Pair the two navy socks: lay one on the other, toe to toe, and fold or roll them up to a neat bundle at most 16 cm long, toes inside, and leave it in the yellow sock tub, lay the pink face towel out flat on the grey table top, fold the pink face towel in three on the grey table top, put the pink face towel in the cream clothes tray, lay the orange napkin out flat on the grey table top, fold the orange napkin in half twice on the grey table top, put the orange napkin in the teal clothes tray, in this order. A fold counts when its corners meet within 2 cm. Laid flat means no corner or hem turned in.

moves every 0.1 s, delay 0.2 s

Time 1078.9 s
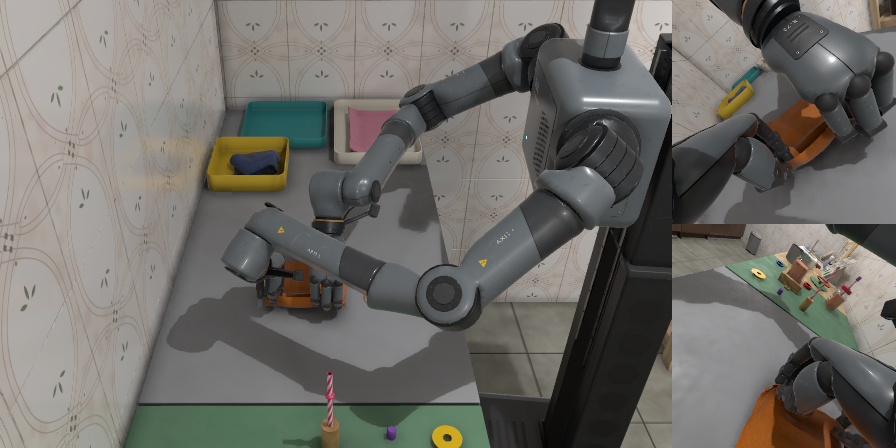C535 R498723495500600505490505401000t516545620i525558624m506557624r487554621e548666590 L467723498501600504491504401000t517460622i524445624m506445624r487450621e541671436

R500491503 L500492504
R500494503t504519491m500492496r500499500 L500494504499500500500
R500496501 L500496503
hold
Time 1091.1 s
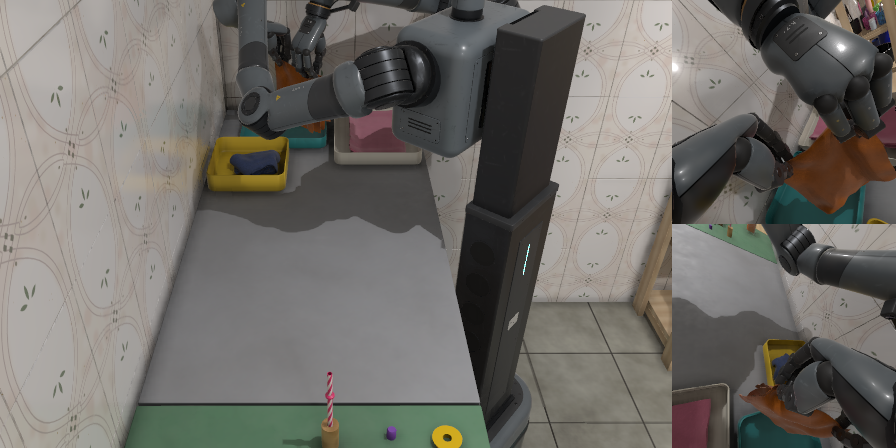C535 R485670651513598517436521426000t516545620i524558624m506557624r487553621e573638692 L461669670513598515436520426000t517459622i524445624m506445624r487450621e461658568

hold
hold
hold
hold
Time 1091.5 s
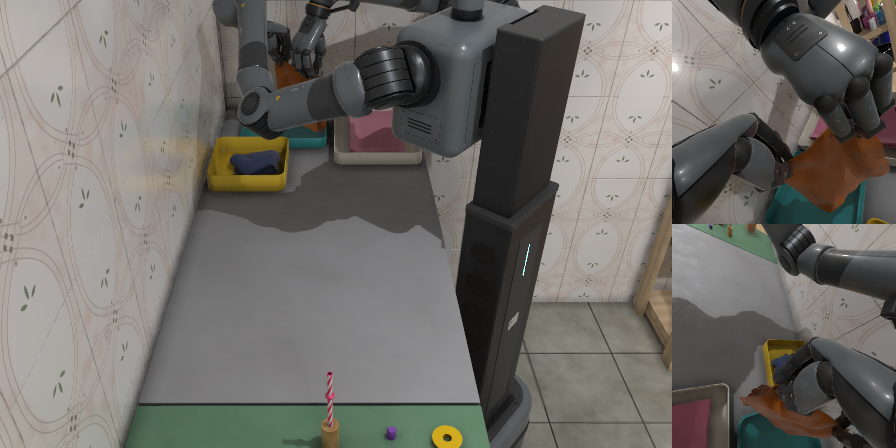C535 R484670651513598517436521426000t516545620i524558624m506557624r487553621e573638692 L461669670513598515436520426000t517459622i524445624m506445624r487450621e461658567

hold
hold
hold
hold
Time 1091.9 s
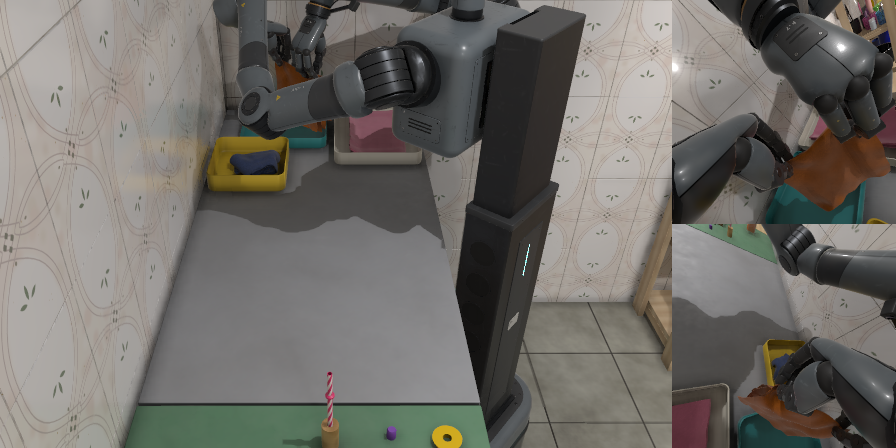C535 R484670651513598517436521426000t516545620i524558624m506557624r487553621e573638692 L461669670513598515436520426000t517459622i524445624m506445624r487450621e461658567

hold
hold
hold
hold
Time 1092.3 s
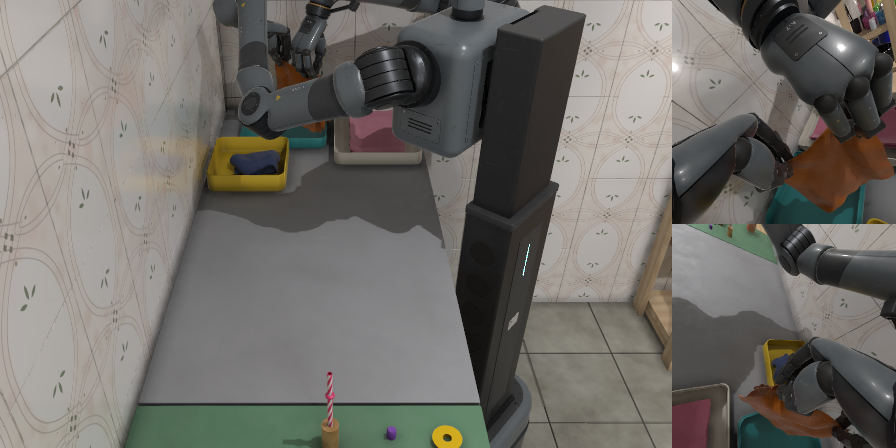C535 R484670651513598517436521426000t516545620i524558624m506557624r487553621e573638692 L461669670513598515436520426000t517459622i524445624m506445624r487450621e461658567

hold
hold
R500500503500499500500 L499500501500499500500
R500500506501498500500 L498500503501498500500
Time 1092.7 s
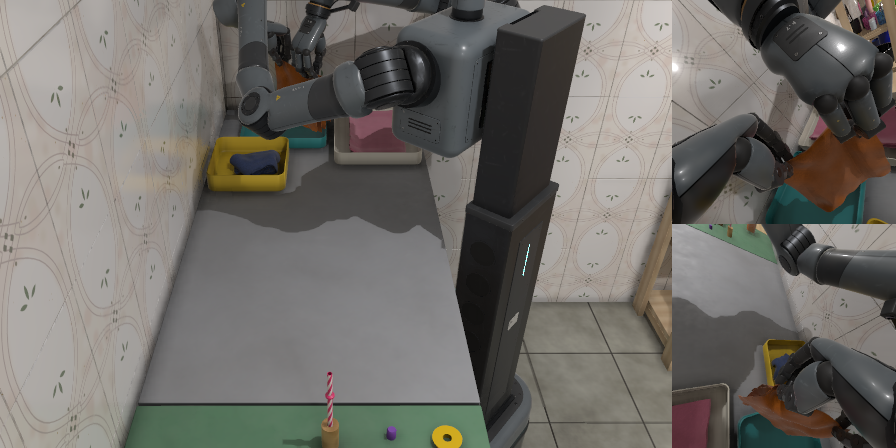C535 R484670651513598517436521426000t516545620i524558624m506557624r487553621e573638692 L461669670513598515436520426000t517459622i524445624m506445624r487450621e461658568

R499500510501496499500 L497500506501496499500
R499499513501495499500 L497500509501495499500
R499499516502494499500 L496499512502494499500
R499499519502493499500 L495499513502492499500
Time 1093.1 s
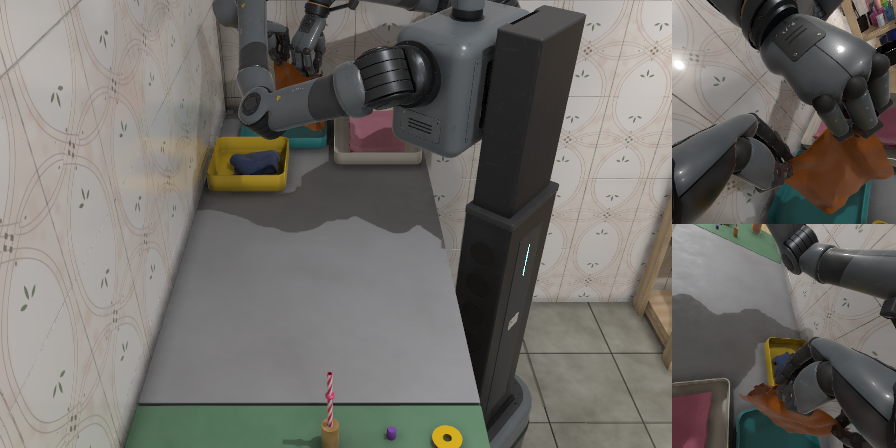C535 R484670655513597518441523423000t516545620i524558624m506557624r487553621e573638692 L460669672513598517440521423000t517459622i524445624m506445624r487450621e461658568

R499499521502492499500 L494500513502491499500
R498499522502491499500 L493501513503491499500
R498500523503491499500 L494501514503492499500
R498500522503491499500 L494501514503492499500
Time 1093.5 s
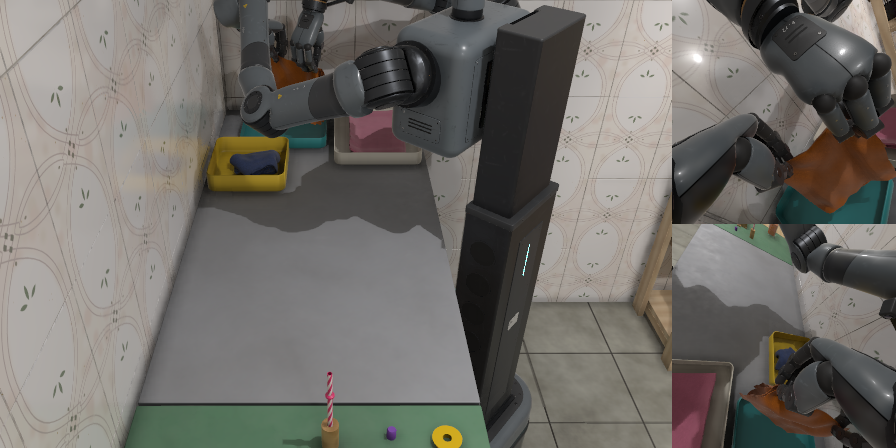C535 R483669665512596523452526416000t516545620i524558624m506557624r487553621e572636692 L457669679512597522452526416000t517459622i524445624m506445624r487450621e462659570

R498500522503492498500 L494499514503491499500
R498500522503492498500 L494499513503491499500
R497500522503491499500 L494500514503491499500
R497501522503491499500 L494501515502491499500
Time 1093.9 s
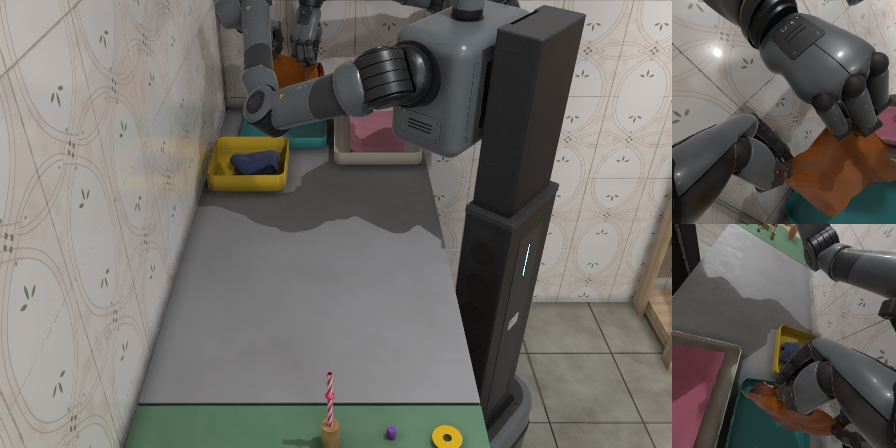C535 R482670674511595528462530413000t516545620i524558624m506557624r487553621e569635692 L454669684511596527462529412000t517459622i524445624m506445624r487450621e463659572

R497501522502492499500 L495501515502491499500
R497500522502492499500 L495501515503491499500
R496500522504492499500 L494501515504492499500
R496500521505492499500 L494500514504493499500
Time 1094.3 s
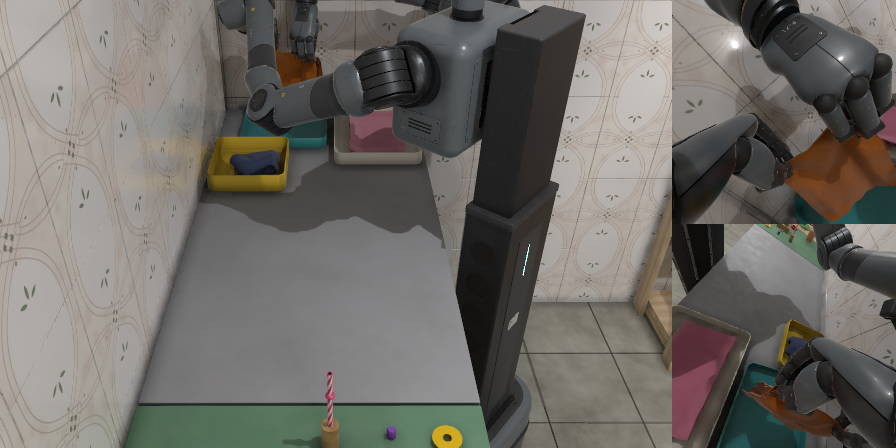C535 R481670684508594532474533409000t516545620i524558624m506557624r487553621e566634691 L452670691509595531475533409000t517459622i524445624m506445624r487450621e465660574

R495501521505493499500 L493501514504493500500
R495503522505493499500 L493502515505493500500
R495505522505493499500 L494504515505493500500
R495504523505494500500 L494505514505493500500
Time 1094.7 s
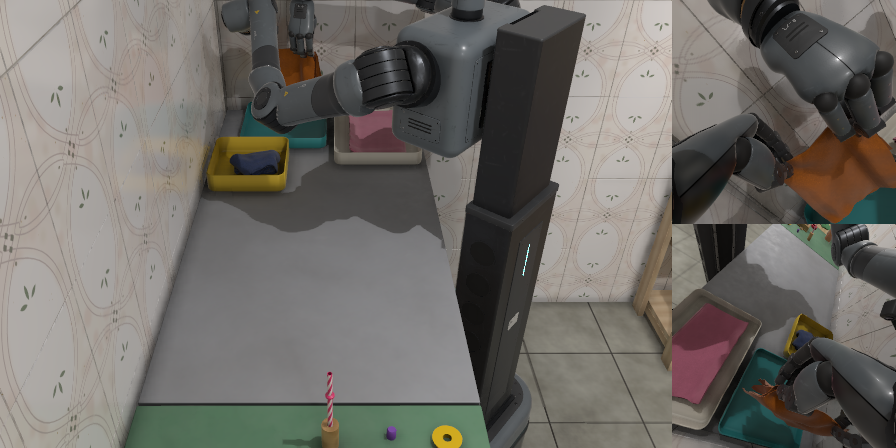C535 R479671694506592539485540410000t516545620i524558624m506557624r487553621e562632689 L449670698507592538484538409000t517459622i524445624m506445624r487450621e467660577

R495505523505494500500 L494505514505493499500
R495507522505493499500 L494505514505493499500
R496507520505493499500 L496506514506493500500
R497508518505494500500 L497508513505494500500
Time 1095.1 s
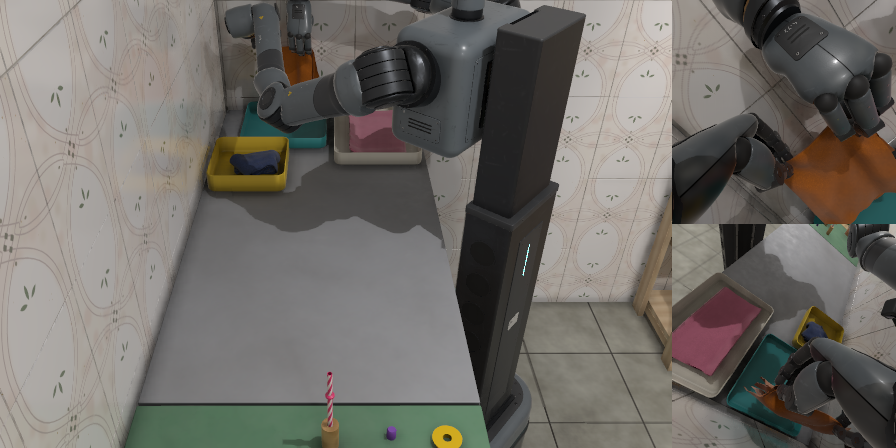C535 R476673704503589546494546411000t516545620i524558624m506557624r487553621e557631687 L446672704504589545494545411000t517459622i524445624m506445624r487450621e470661580

R498509516505496500500 L499510513505495500500e504500504
R499511514505497500500 L500510513505497500500e500496503
R499512510504499500500 L499512510504499500500e497495502
R500513507503500500500 L499513507503500500500e497496501
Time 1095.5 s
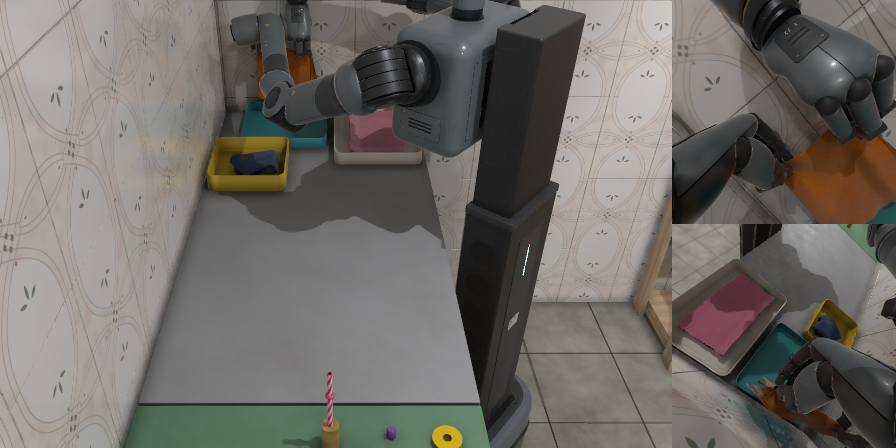C535 R475677711499585552500552415000t516545620i524557624m506557624r487553621e555631686 L445676710500586551501551414000t517459622i524445624m506445624r487450621e472661582

R500510506 L500510505
R501507504502500500500 L502507504501500500500
R501503502 L502504502501500500500
hold
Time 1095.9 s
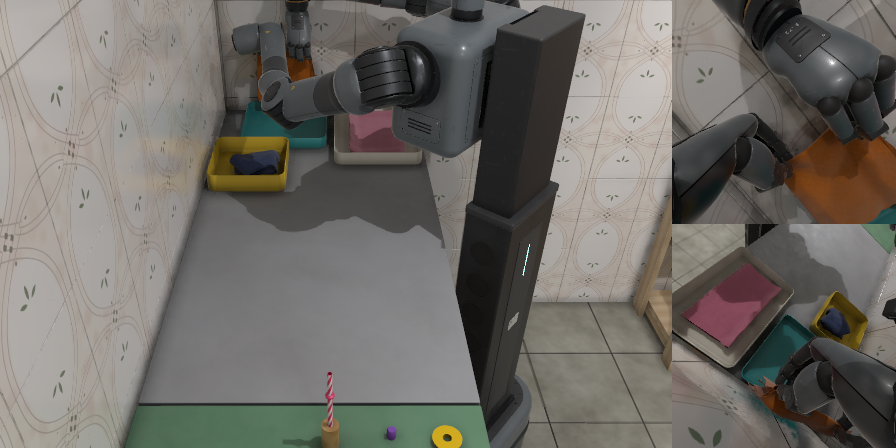C535 R475682714500584555500555416000t516545620i524558624m506557624r487553621e555633686 L445681713500584554501554416000t517459622i524445624m506445624r487450621e472660583

hold
hold
hold
hold
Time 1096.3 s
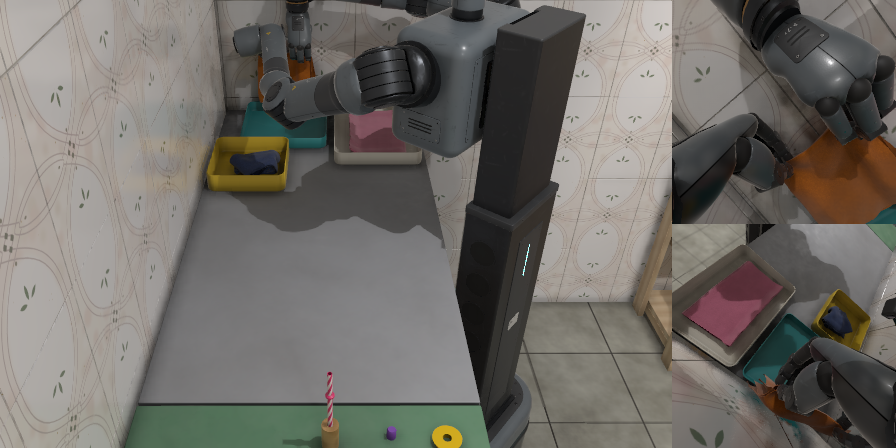C535 R475682714500583555500555417000t516545620i524558624m506557624r487553621e555633686 L445681713500584554501554416000t517459622i524445624m506445624r487450621e472660583

R500499499
R500499499
hold
hold
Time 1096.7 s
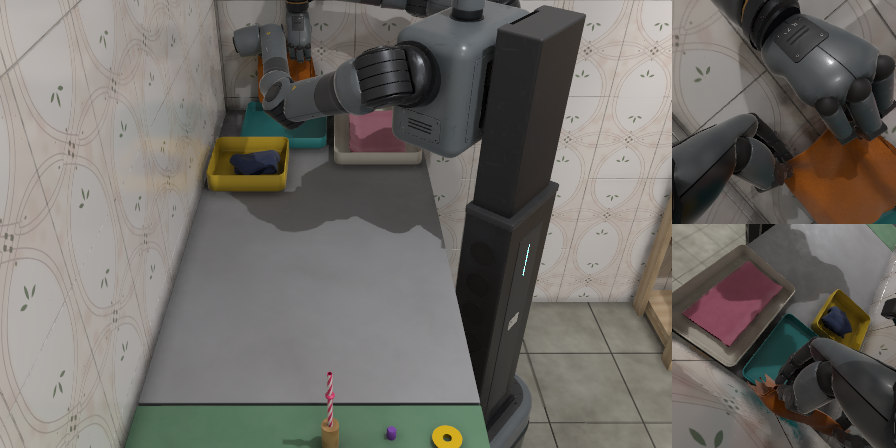C535 R475682714500583555500555417000t516545620i524558624m506557624r487553621e555633686 L445681713500584554501554416000t517459622i524445624m506445624r487450621e472660583

hold
hold
hold
hold
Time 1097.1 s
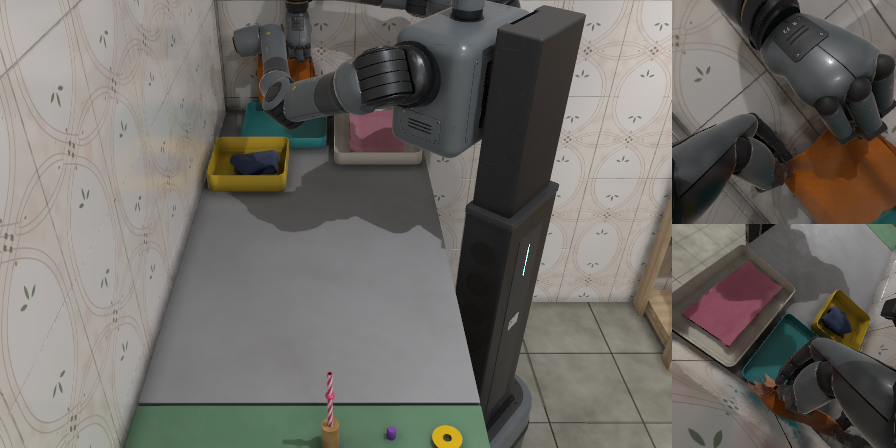C535 R475682714500583555500555417000t516545620i524558624m506557624r487553621e555633686 L445681713500584554501554416000t517459622i524445624m506445624r487450621e472660583

R501503500 L500503500
R501506500 L500507499
R501509499 L500511498
R501512498499499501500 L500513498
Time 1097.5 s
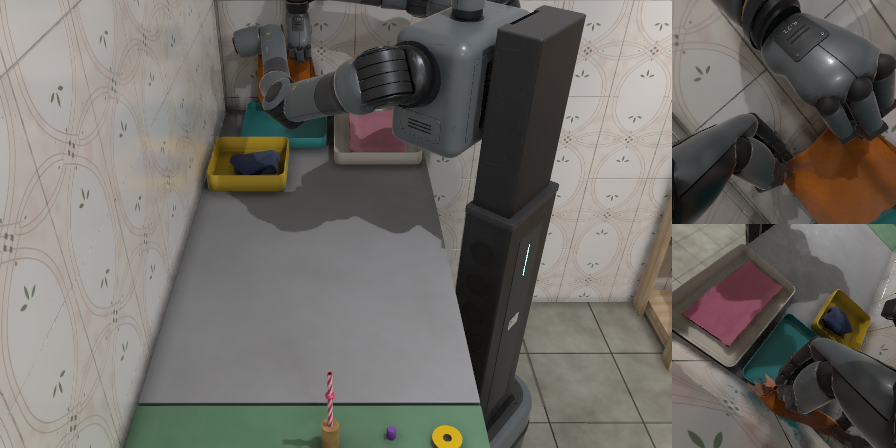C535 R475683714500583555500555417000t516545620i524558624m506557624r487553621e556634686 L445683713500584554500554416000t517459622i524445624m506445624r487450621e472661583

R502515494e505504503 L500515495
R502515491499500500500 L500517492499499501500
R500515487498500500500 L500517487
R499516483 L500515484498500500500
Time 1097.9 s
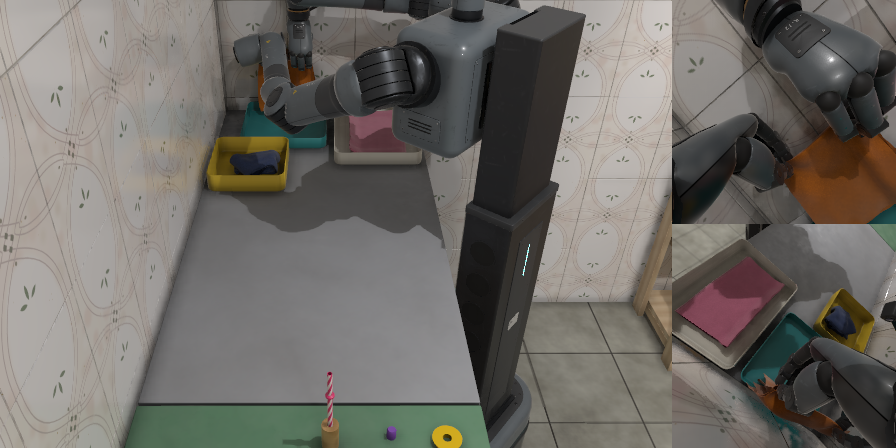C535 R476690711499584554500554416000t516545620i524558624m506557624r487553621e557636687 L445690710499585553501553415000t517459622i524445624m506445624r487450621e473664581

R500515483498500500500 L500515483497500499500
R500513483497500500500 L500514484497500500500
R500513484496500500500 L500514484497500500500
R500514485497500500500 L501514485497501500500
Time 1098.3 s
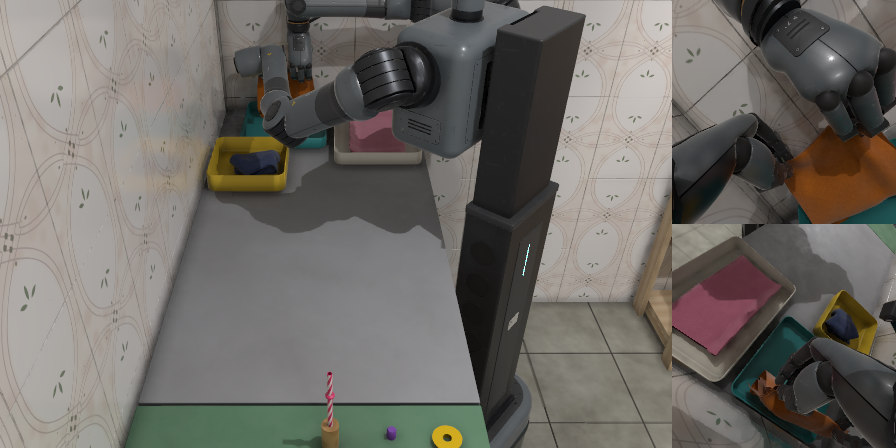C535 R476695705499586552500552414000t516545620i524558624m506557624r487553621e558639687 L445696704499586551501551414000t517459622i524445624m506445624r487450621e472669575

R500513485497500500500 L500514484497500500500
R500512484497500500500 L500514484497500500500
R500513484496500500500 L500513484497500500500
R500514484496500500500 L500514483496500500500
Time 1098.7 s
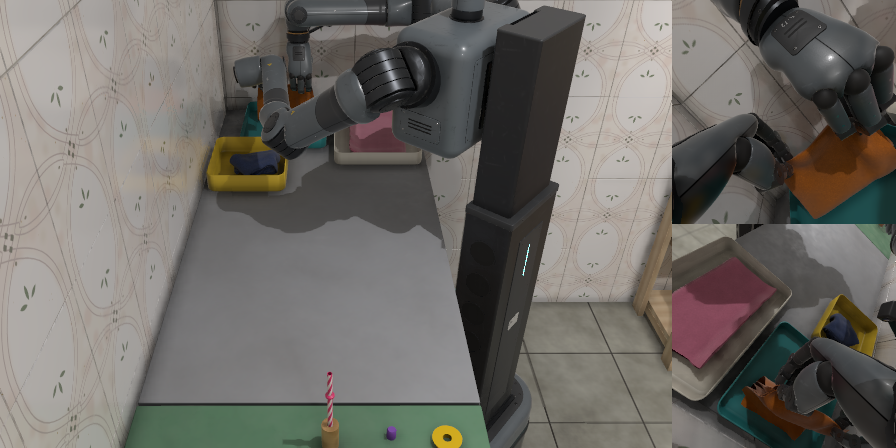C535 R476701698499588547500547412000t516545620i524558624m506557624r487553621e559643686 L445702697499588547501547412000t517459622i524445624m506445624r487450621e471673569

R499514484496500500500 L500514484496500500500
R499514483496500500500 L500514484496500500500
R500514483496500501500 L500513484496500500500
R501514484497500501500 L500513485497500500500
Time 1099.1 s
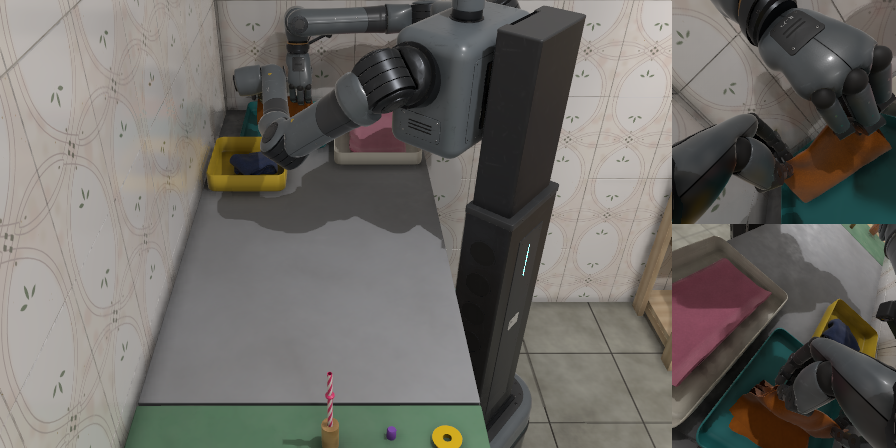C535 R475707691499591542501542409000t516545620i524557624m506557624r487553621e558647685 L445708690499591542501542409000t517459622i524445624m506445624r487450621e471676563

R501514485497500500500 L500514485496500500500
R501515484496500500500 L500515485496501499500
R500515484495500500500 L500514485496501499500
R499514484495500500500 L499515484495500500500
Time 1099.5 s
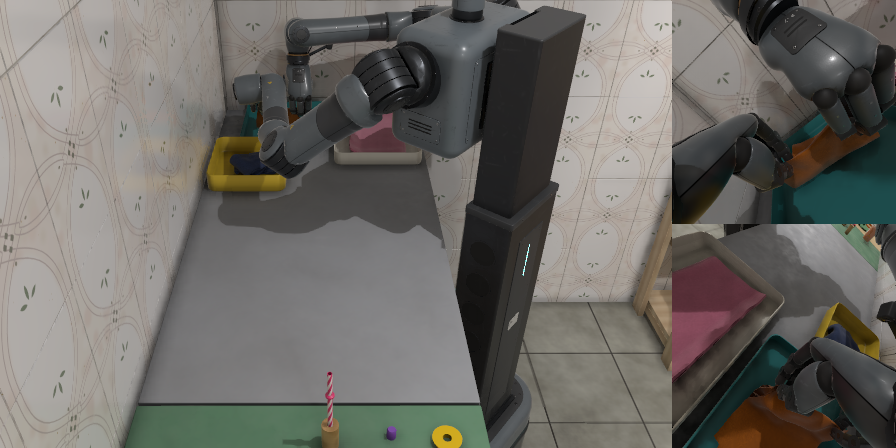C535 R476714684499593537500537407000t516545620i524557624m506557624r487553621e559651684 L445714683500593537501537407000t517459622i524445624m506445624r487450621e471678559

R500514485495500500500 L500514485495500500500
R500514485495500500500 L501515486495500500500
R500512487496500500500 L500513488496500500500
R500511490497500500500 L500510490496500500500
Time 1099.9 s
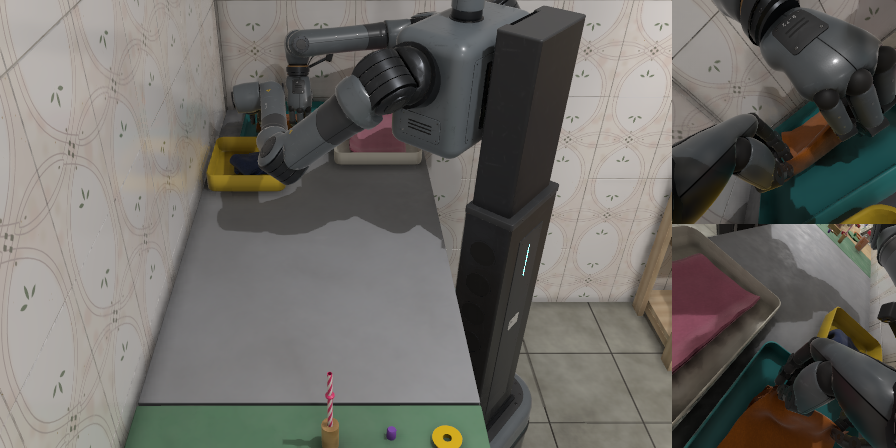C535 R475720677499595530500530405000t516545620i524557624m506557624r487553621e559654682 L445720676500595530501530405000t517459622i524445624m506445624r487450621e471679555

R500508493497500500500 L500507492497500500500
R500506495 L500505494498500500500
L500503497
R500501499
